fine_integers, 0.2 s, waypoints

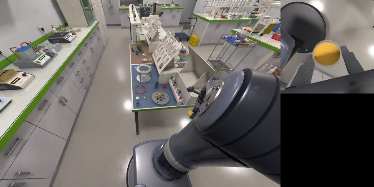R 258 -198 256, 0 0 -100, 74 -67 0, 53. Base. Head -6 49. Camera 18 146 751, 65 -7 -75, -11 -99 0
25806,-19802,25557,-28720,-12699,18,5278,0,0,0,-1064,8545

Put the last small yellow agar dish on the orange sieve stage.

25800,-19881,25551,-28719,-12697,2,4986,-3,4645,1,-1064,8545
